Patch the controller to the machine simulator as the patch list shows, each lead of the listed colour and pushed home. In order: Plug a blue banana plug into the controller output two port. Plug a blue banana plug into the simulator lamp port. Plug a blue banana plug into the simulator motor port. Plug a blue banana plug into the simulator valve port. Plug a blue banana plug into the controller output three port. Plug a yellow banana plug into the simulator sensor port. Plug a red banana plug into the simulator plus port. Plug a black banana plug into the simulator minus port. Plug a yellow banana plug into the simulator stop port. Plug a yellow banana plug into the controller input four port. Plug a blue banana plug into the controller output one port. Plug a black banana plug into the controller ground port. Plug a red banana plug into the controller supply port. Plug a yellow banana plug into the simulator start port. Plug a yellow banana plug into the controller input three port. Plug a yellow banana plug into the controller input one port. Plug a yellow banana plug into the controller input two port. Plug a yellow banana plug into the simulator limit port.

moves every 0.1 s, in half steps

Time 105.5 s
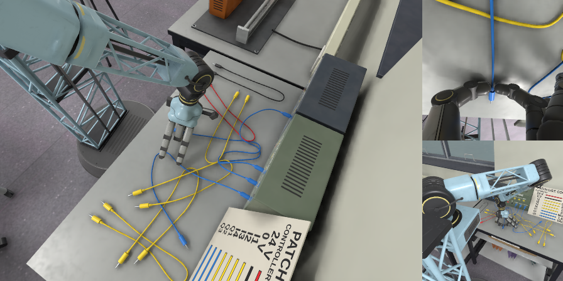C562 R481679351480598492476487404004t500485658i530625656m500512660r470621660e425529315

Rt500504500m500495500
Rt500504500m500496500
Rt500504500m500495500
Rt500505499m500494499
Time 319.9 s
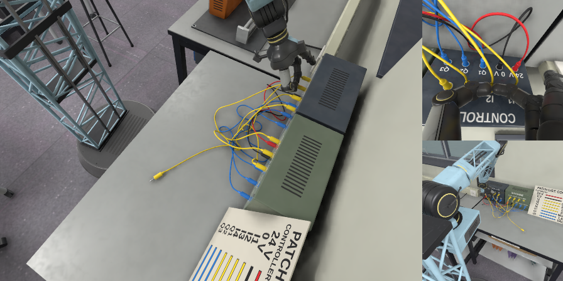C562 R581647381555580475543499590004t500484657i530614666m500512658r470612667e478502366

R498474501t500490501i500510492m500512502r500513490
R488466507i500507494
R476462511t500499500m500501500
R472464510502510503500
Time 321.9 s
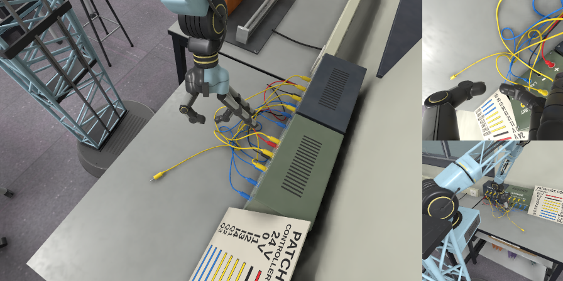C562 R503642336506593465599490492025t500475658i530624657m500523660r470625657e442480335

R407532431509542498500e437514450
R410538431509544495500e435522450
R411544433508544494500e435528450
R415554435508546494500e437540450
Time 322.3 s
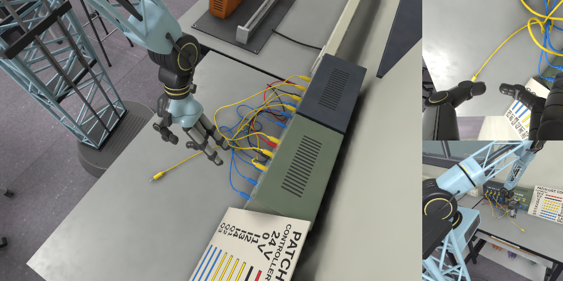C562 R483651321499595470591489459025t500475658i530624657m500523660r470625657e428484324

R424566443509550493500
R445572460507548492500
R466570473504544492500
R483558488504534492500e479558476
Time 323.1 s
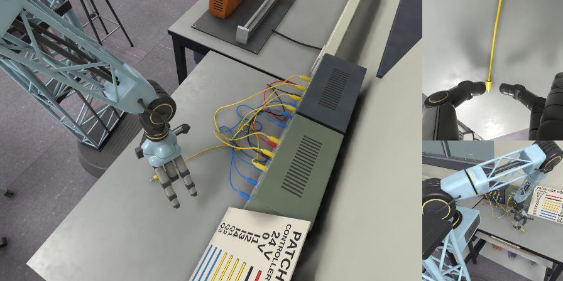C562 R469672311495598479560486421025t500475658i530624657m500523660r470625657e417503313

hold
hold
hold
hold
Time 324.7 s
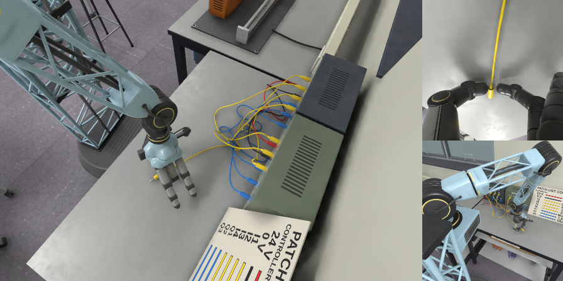C562 R469678312495597478559485421015t500479658i530623658m500518660r470625656e419509313

R500512500i500502498
R500510500
R500498500
hold
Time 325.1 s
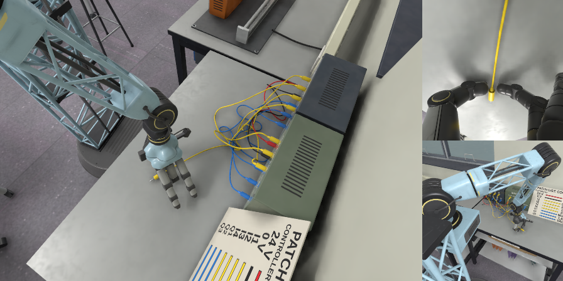C562 R469679312495598478559486421015t500480658i530625657m500518660r470625657e419510313

hold
hold
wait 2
R500500500t500501500m500499500
Rt500505500m500495500
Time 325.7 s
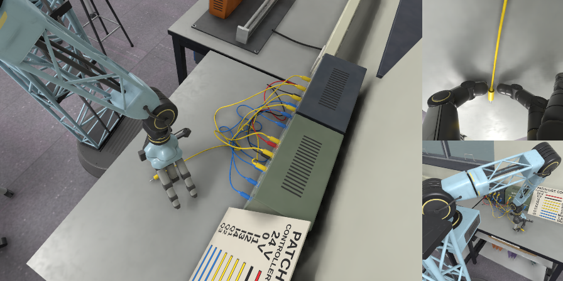C562 R469679312495597478559485421015t500480658i530625657m500518660r470625657e419509313

hold
Rt500505500m500495500
Rt500504500m500495500
R500500500t500504500m500495500
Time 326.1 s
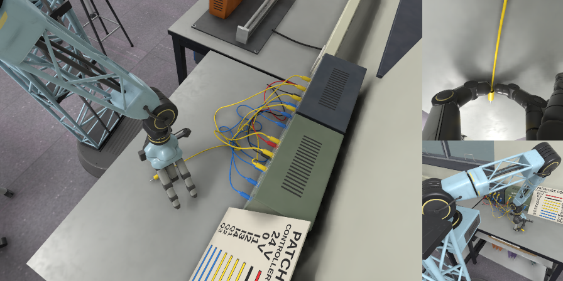C562 R469679312495597478559485421003t500485658i530625657m500512660r470625657e419510313

Rt500504500m500495500
Rt500504500m500496500
Rt500505500m500496500
Rt500505499m500494499
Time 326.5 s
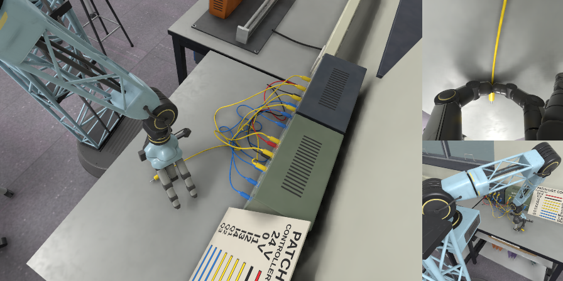C562 R469679312495597478559485421000t500488659i530625657m500509661r470625657e419510313

Rt500505499m500494499
Rt500505496i500498502m500492495r500499501
R500500500t500509494i500493506m500486491r500495504
R500494500t500512492m500482488r500492507
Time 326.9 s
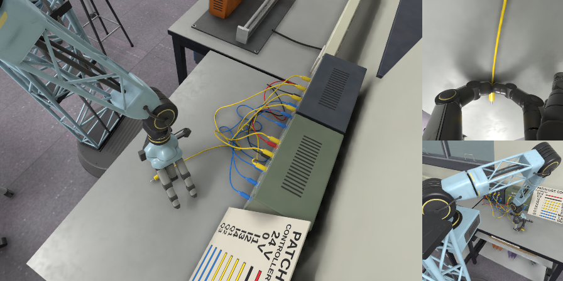C562 R469679312495597478559485421000t500489659i530621660m500508661r470622659e419509313

R500486500i500492506r500492506
R500476500i500492506r500492506
R500470500i500492506m500482488r500492506
R500478500t500512492i500492505r500492505
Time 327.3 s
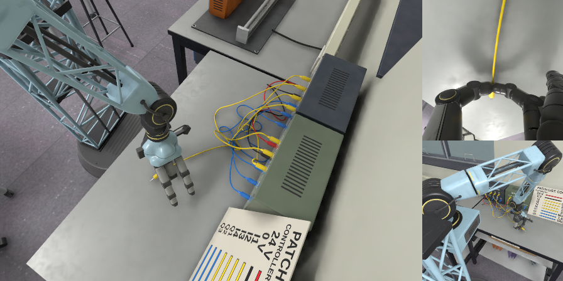C562 R469673311495597478559485421000t500489659i530612667m500508661r470613666e418505314

R500490500i500492505m500481488r500492505
Rt500512491i500492505m500481487r500492505
Ri500492505m500480487r500492505
Rt500513491i500492505r500492505
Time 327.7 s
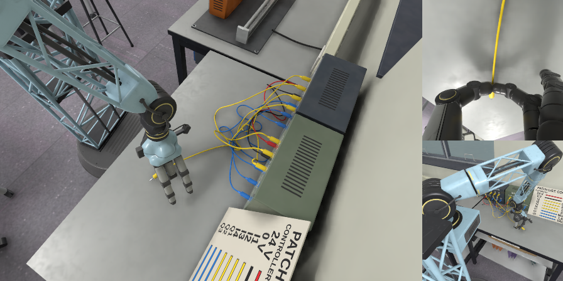C562 R469673311495597478559485421000t500489659i530603673m500508661r470603673e418504314

Ri500494503m500480486
Rr500496502
Rm500479486
R504494499500494500500t500514490i500497501m500478485
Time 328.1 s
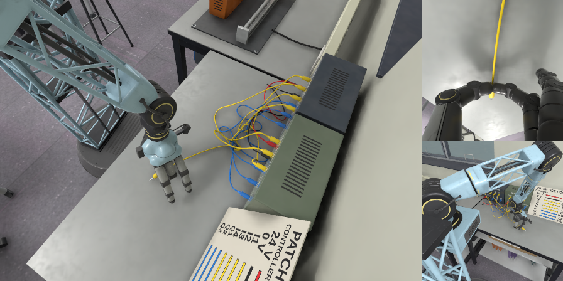C562 R469673311495597478560485421000t500489659i530598675m500508661r470598675e418504314

R514484499498484501500r500499500
R527470499498472501500i500497501r500499500
R537458499496462501500m500477484r500498500e510466513
R543450496496454501500t500515489m500476483r500498501
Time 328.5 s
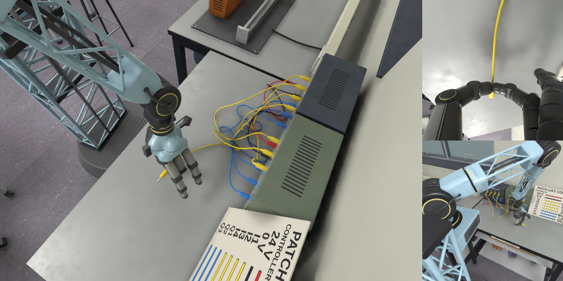C562 R476666311500597475577484438000t500489659i530594676m500508661r470596676e420498316

R546448494496448501500
R552446492494446499500
R553448493495446497500
R551452493495446497500
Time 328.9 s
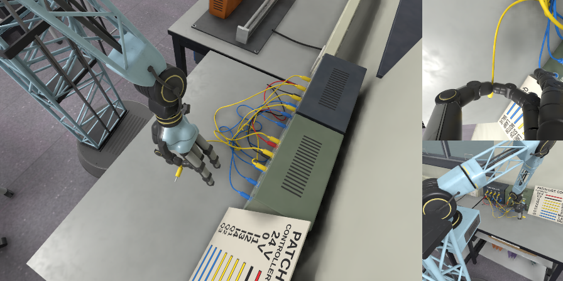C562 R488654309512596474595482475000t500489659i530594676m500508661r470595676e423488321

R548458493496446498500
R549464494496446498500
R549470494496446495500
R548476493496446495500
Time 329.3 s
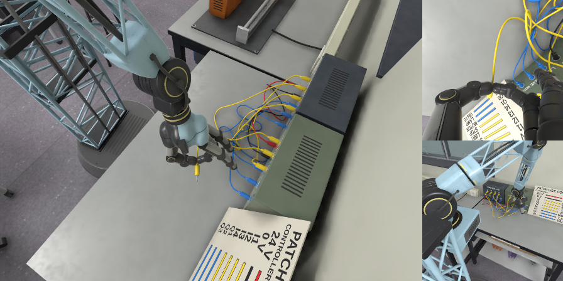C562 R498647308524595478597480517000t500489659i530594676m500508661r470595677e426480325

R547482491496446495500
R545486492498450494500
R535492493499460496500
R526496494499470496500
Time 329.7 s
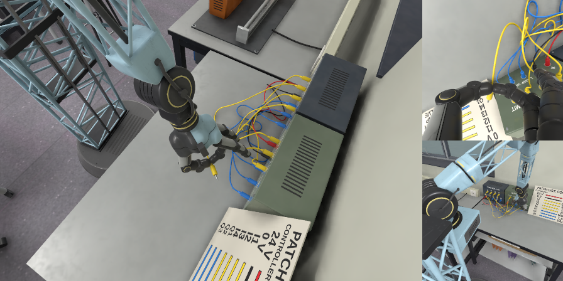C562 R508644307533593486584477549000t500489659i530594676m500508661r470595677e434476332

R526496494499472496500
R531498491499462496500
R541496488499452496500e567508549
R541502488499448496500e543524522
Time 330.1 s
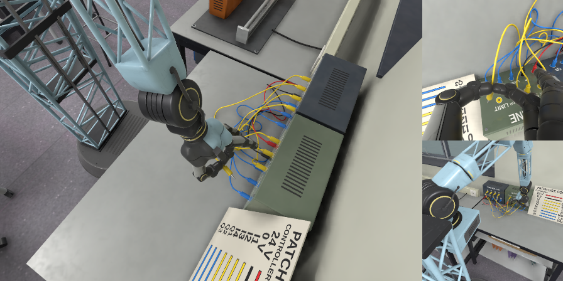C562 R516644305539592497564475573000t500489659i530594676m500508661r470595677e447476341

R533508484499450496500
R526510484499460496500
R520510489499470496500
R517516492500482497500
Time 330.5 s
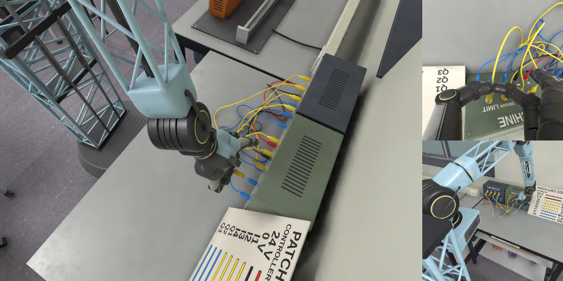C562 R521646302541591508540474588000t500489659i530594676m500508661r470595677e451483341

R514526492
R517528492
R517522492
R511512494499500498500
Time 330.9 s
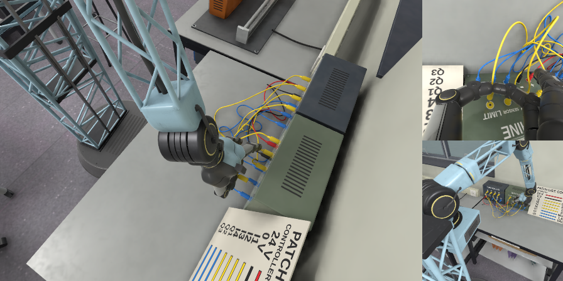C562 R524651301541591509539474588000t500489659i530594676m500508661r470595677e454490341

R503508495
R502504496
hold
hold
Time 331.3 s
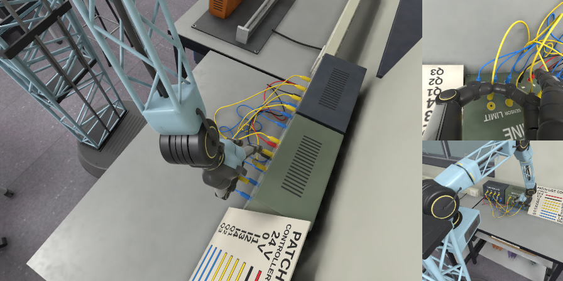C562 R525652300541591509539474588000t500489659i530594676m500508661r470595677e454492340

hold
hold
hold
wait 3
R504494499493492498500
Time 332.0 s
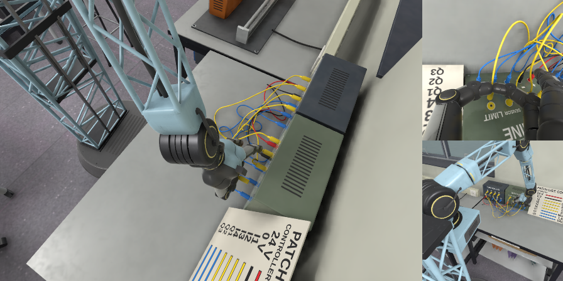C562 R525652300541591509538474589000t500489659i530594676m500508661r470595677e454492340

R508490501488486497500
hold
R501498502497498500500
hold
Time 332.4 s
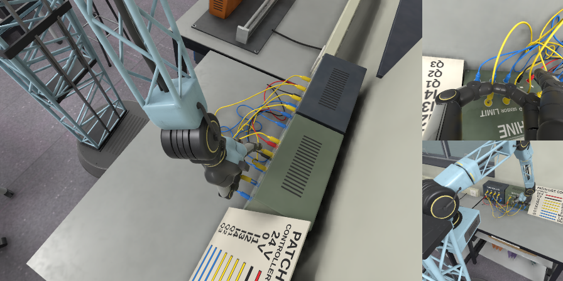C562 R526651300542591506533479592000t500489659i530594676m500508661r470595677e453490340

R500500500
hold
hold
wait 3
R500500500
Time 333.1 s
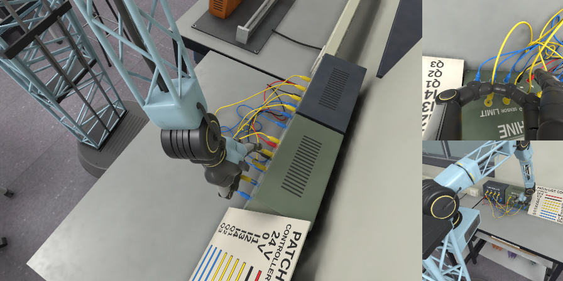C562 R526651300542591506533479592000t500489659i530594676m500508661r470595677e453490340

R503500498
R505500496
R508502497
R509502498
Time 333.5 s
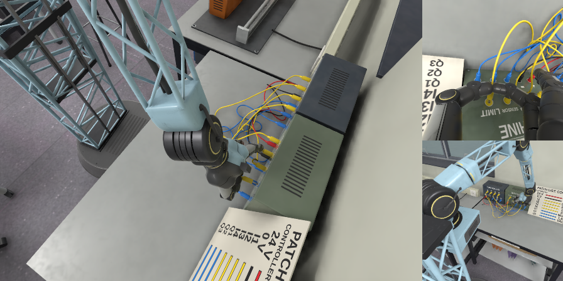C562 R527651299542591506533479592000t500489659i530594676m500508661r470595677e454491340

R509498498
R506492498
R506488498
R509488498
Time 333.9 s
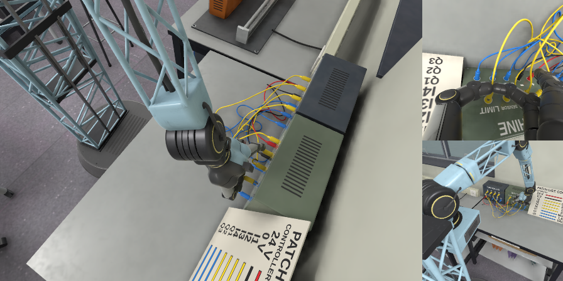C562 R528650299542591506533478592000t500489659i530594676m500508661r470595677e455491341

R512494496
R512498493e503506500
R512500493
R512498493
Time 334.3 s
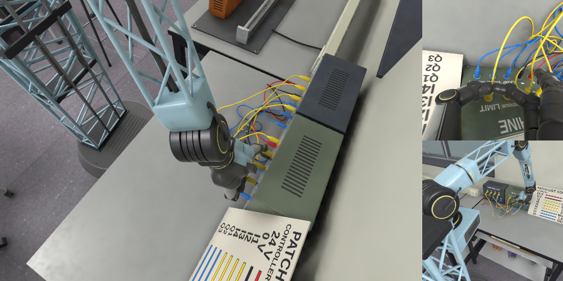C562 R530650298542591506533478592000t500489659i530594676m500508661r470595677e456491342

R515498490
R518500491
R517500492
hold
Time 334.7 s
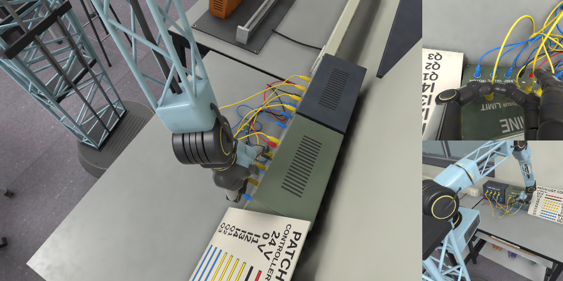C562 R531650297541591506533478592000t500489659i530594676m500508661r470595677e457492342

R513498494
hold
hold
R509498495t500513491i500503499m500479485r500502499
R505496496t500502495i500513493m500493492r500513493
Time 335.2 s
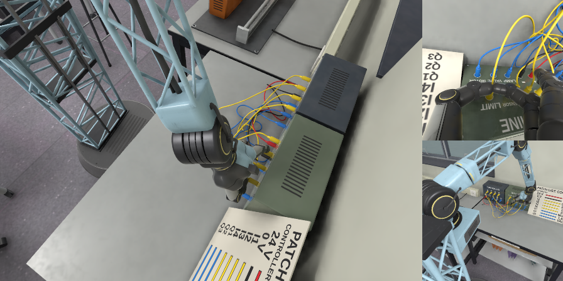C562 R531649298542591506533478592000t500489659i530596676m500508661r470596676e457492342

R505490496t500488499i500521488m500510498r500523486
R506482495t500485500m500518499r500519488
R505474496t500481502i500516489m500519501r500516489
R503472500t500485502i500513490m500512501r500512491
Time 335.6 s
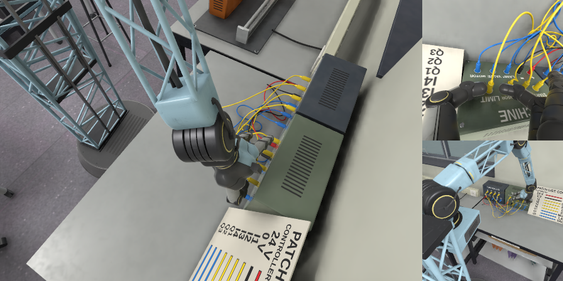C562 R532645297542591506533479592026t500475658i530617663m500524660r470619662e457489343

R489468509t500493501
R477458513t500498500m500501500
R470452516500498503500t500501499e480446511
R465450520497498505500
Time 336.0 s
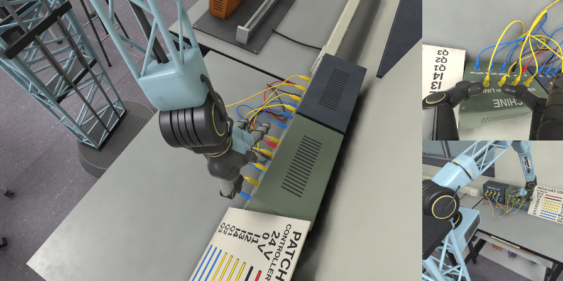C562 R526636300541591506533480592032t500471658i530625657m500526660r470623658e454480345

R459442525496498508500t500501500
R449432533497498510500
R442426536496500511500
R437428537494500512500
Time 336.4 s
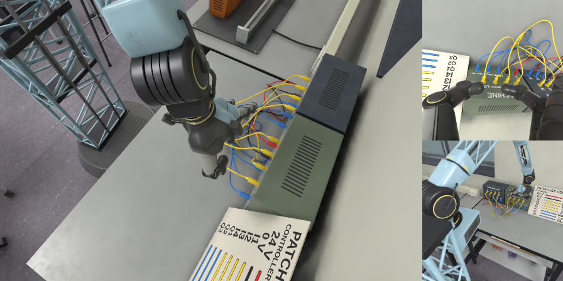C562 R515621307535594502533485593031t500471658i530625657m500526660r470623658e450463354

R436436538494498512500e484422556
R433440541496498511500
R428442542496500511500
R428440542497500512500
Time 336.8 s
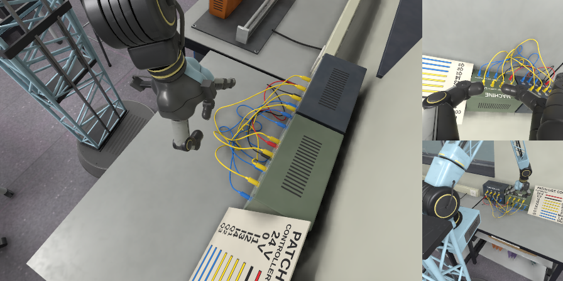C562 R499608315529596498533492594031t500471658i530625657m500526660r470623658e444446366

R431440545497500512500
R432444543496500511500
R433448538496500511500e475448566
R441454534496500511500e479456560
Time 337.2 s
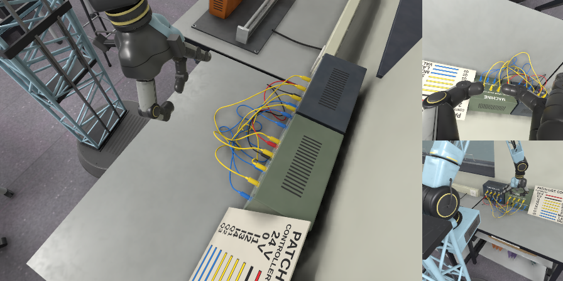C562 R485596324522597495534497594031t500471658i530625657m500526660r470623658e438432380

R456464528497500510500
R469474519
R485488510501500504500
hold
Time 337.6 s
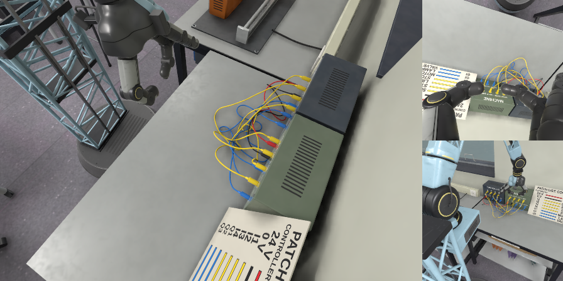C562 R479591328519598494534499594031t500471658i530625657m500526660r470623658e435427388

R499502498500500503500
hold
hold
hold
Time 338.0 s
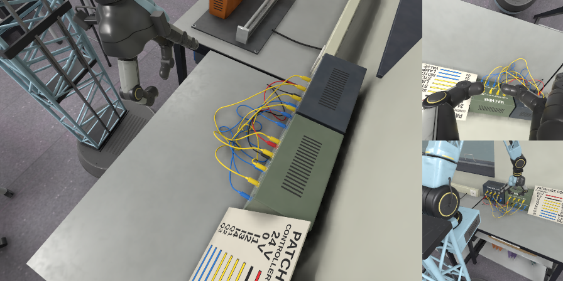C562 R479592328518598494534500594031t500471658i530625657m500526660r470623658e436427388

hold
R501500502
hold
hold
hold
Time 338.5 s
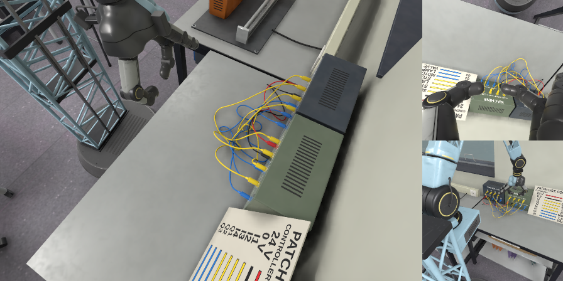C562 R479592328518598494534500594031t500471658i530625657m500526660r470623658e436427388

hold
hold
hold
hold
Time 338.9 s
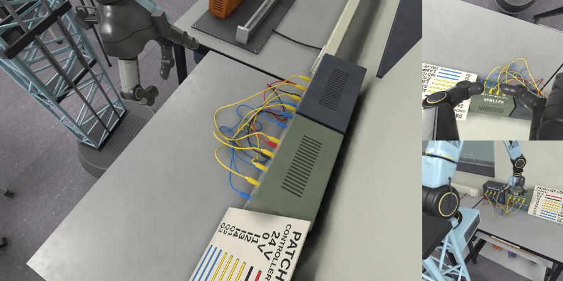C562 R479592328518598494534500594031t500471658i530625657m500526660r470623658e436427388

hold
hold
hold
hold
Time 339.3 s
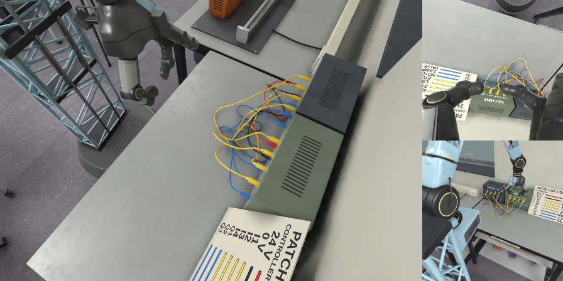C562 R479592328518598494534500594031t500471658i530625657m500526660r470623658e436427388

done
